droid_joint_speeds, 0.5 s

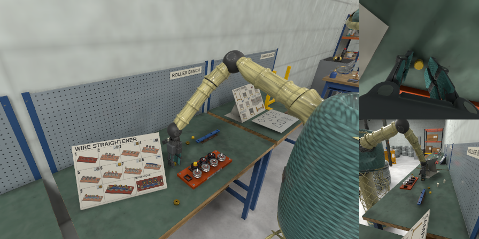R joints 112 27 30 99 -71 -40 73, 741 -214 22, 0 0 -100, -35 -94 0, 40. Torso joints 774. Base. Camera 290 603 808, 41 -79 -46, -88 -47 2

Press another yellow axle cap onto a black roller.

[0.00, 0.00, 0.00, 0.00, 0.00, 0.00, 0.00, 0.90, -0.001, 0.000, 0.000, 0.000]
